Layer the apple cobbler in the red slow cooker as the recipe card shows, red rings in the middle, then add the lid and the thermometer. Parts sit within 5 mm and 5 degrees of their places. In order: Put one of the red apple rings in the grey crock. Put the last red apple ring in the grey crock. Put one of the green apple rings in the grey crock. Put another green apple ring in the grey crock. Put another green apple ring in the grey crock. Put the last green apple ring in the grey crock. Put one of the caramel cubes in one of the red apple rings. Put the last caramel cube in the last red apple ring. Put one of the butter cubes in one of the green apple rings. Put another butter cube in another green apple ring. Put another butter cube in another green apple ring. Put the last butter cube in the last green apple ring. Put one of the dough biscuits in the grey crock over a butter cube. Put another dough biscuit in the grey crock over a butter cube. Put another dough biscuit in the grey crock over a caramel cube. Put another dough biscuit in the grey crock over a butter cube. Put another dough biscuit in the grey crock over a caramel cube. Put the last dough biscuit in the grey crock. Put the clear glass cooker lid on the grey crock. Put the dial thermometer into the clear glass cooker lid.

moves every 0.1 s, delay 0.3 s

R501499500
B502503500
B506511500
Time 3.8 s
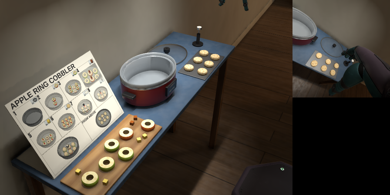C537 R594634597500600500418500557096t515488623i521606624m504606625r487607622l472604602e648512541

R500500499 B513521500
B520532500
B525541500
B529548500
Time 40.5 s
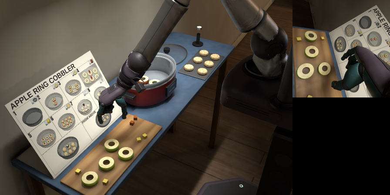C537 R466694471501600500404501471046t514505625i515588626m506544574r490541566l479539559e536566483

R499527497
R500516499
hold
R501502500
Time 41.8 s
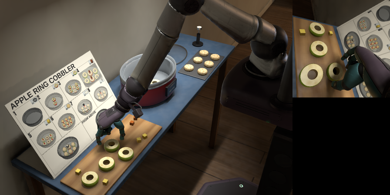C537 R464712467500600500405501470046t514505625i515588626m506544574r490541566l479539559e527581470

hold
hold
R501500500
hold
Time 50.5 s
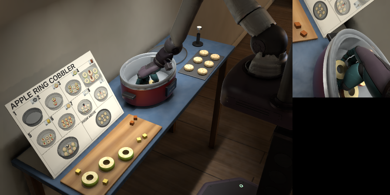C537 R498711547500600500400500497039t515508624i515580625m506545563r490542557l478541551e554576548

Rm500500506r500500503
Rm500499505r500500502l501500502
hold
Rr500500502l500500502
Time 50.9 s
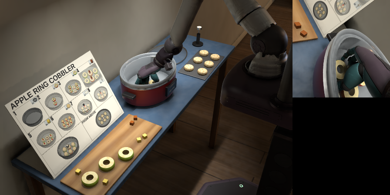C537 R498711547500600500400500497046t515505624i515588625m506544570r490540562l478540555e554576548

Rm500500501r500500502l500500502
Rr500500502
Rr500500502
R501496500l500500501
R501486499
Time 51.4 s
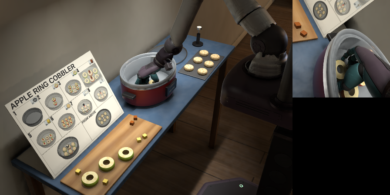C537 R498711547500600500400500497046t515505624i515588625m506543574r490540565l479540558e554576548

R501473499
R501459497
R499449496500501500500
R498442493500502500500
R497439489501504500500
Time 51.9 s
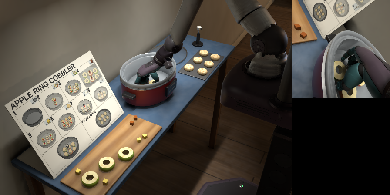C537 R498706546500600500400500497046t515505624i515588625m506543574r490540566l478540559e559572547

R495442481501506500500
R494451471501507500500
R493465462501508499500
R493477457501509500500
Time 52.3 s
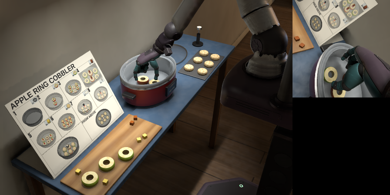C537 R497689544500600500400500500046t515505624i515588625m506544574r490540566l478540559e572561543

R492485455501510500500
R491489454501510501500
R490491455501509501500
R491493454501509500500
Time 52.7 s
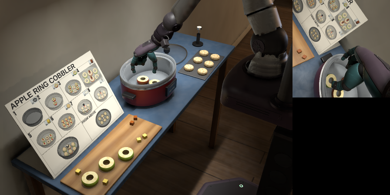C537 R494678533501600501400501508046t515505624i515588625m506544574r490540566l478540559e566551522

R491495453502509500500
R492498452502509500500
R491499450502509500500
R490499449502509500500
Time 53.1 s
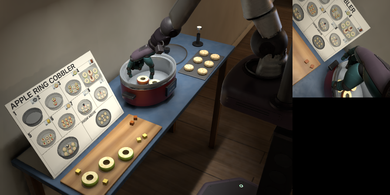C537 R491676519501600502402501519046t515505624i515588625m506544574r490540566l478540559e560548499

R489501445501510500500
R489503441502511500500
R489505437502511500500
R490505435502511500500
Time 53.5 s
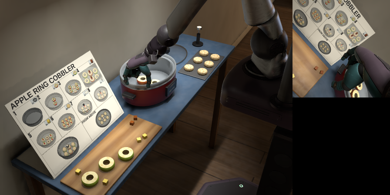C537 R488676504502600504404501529046t515505624i515588625m506544574r490540566l478540559e558550475

R490508435501511500500
R489512436501511500500
R488519440501511500500
R488528444501510500500
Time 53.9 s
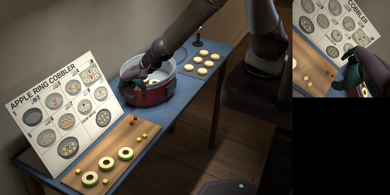C537 R484678485503600505409501540046t515505624i515588625m506544574r490540566l478540559e562559449

R489538453501509500500
R492547463501508500500
R494552473500506500500
R497552481500504500500
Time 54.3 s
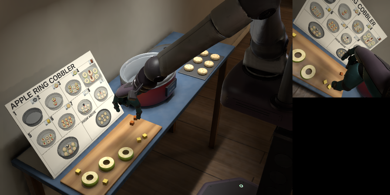C537 R480684466504600506414500551046t515505624i515588625m506544574r490540566l478540559e565574429

R498547489
R500540494
R501529497
R501517499
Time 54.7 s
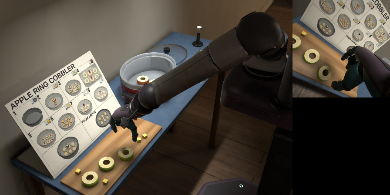C537 R478700458504600506417500556046t515505624i515588625m506544574r490540566l478540559e563590421

hold
hold
hold
hold
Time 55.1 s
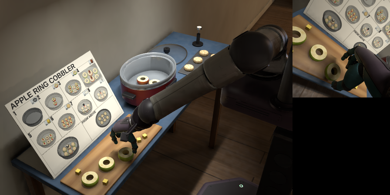C537 R478709456504600506418500557046t515505624i515588625m506544574r490540566l478540559e561596419

hold
hold
hold
R500499501
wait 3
R501500501
R501502501
R501505501
R501510500
R501514500
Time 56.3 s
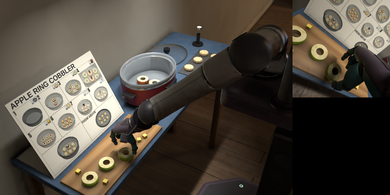C537 R478709456504600506418500557046t515505624i515588625m506544574r490540566l478540559e560596419

R501516501
R501516502
R501513502
R502510501
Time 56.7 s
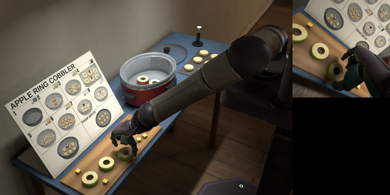C537 R478712456504600506418500557046t515505624i515588625m506544574r490540566l478540559e559599418

R502506501
hold
hold
hold
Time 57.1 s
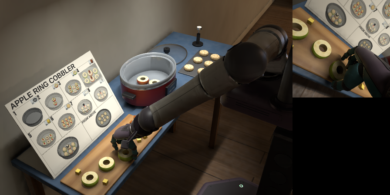C537 R478717457504600506418500557046t515505624i515588625m506544574r490540566l478540559e558602418

hold
Rt500505500i500494500
hold
Rt500505500i500494500
Rt500504500i500495500
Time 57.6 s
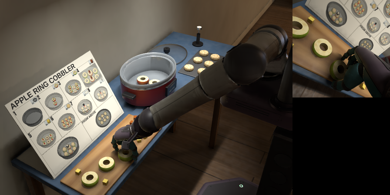C537 R478717457504600506418500557044t515506624i515587625m506544574r490540566l478540559e558602418

Rt500504500i500495500
Rt500499500i500499500
Rt501503500i501496500m500500499
Rt501508500i501492500m500500497r500500497l501500498
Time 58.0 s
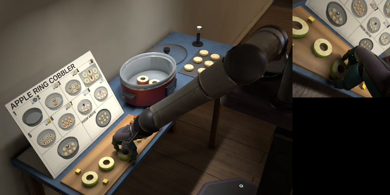C537 R478717457504600506418500557036t514511624i515580625m506544574r490540566l478540559e558602418

Rt501512499i501489499
Rm500500497r500500497l501500497
Rt501513499i501488499m500500497r500500497
Rm500500497r500500497l500500498
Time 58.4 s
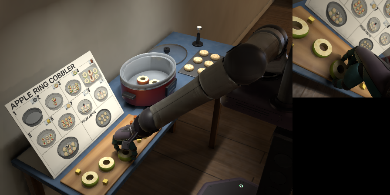C537 R478717457504600506418500557035t515511624i515579625m506544572r490540564l479540558e558602418

Ri501488498m500500497r500500497l500500498
R501493500500501500500m500500497r500500497l500500498
R500483500
R501469502m500500497r500501497l500501498
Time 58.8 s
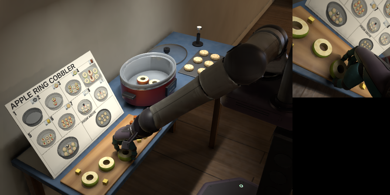C537 R478717457504600506418500557034t515512624i515578626m506544568r490540561l479540555e558602418

R502457505500502500500
R503446510500503500500
R503439514500505500500m500501498r500501499l500501499
R504436519500506500500
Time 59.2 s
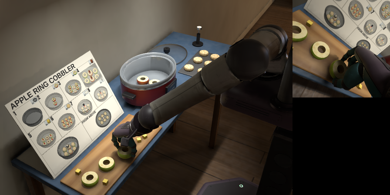C537 R478710457504600506418500558034t515512624i515578625m506544565r490541557l479541552e560597419

R503437524500508500500
R503442533500510500500t500513499r499501499l500500499
R503450542500512500500
R503460551500513500500
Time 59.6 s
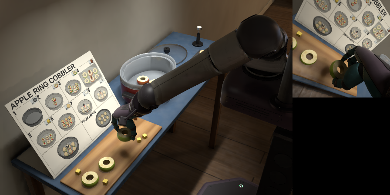C537 R479691462504600506422500562035t515512624i515578625m506545563r490542557l478542552e565583423

R502469557500513500500
R502476562500513500500
R502481565500513500500
R503485567500513500500
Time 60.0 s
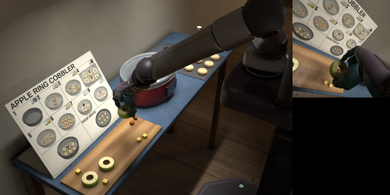C537 R479677476505600505431500572034t514512624i515578625m506545563r490542556l478541551e566574429

R505489567500513500500
R506493567501513500500
R506496567501513500500
R506498568501513500500
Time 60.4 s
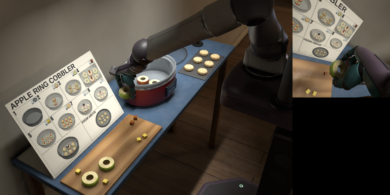C537 R480672496506600504441500581034t514512624i515578625m506545563r490542556l478541551e559571437

R506499569500512500500
R507500569500512500500
R507502569500512500500
R506505567500512501500
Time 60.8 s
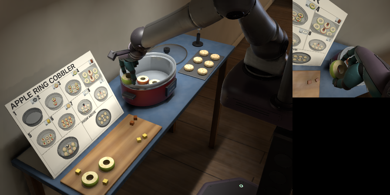C537 R481671517506600503453500588034t514512624i515578625m506545563r490542556l478541551e550570445

R503509566500512501500
R504516563500512500500t502513499r500501500
R505524558501511500500
R507536546501509500500
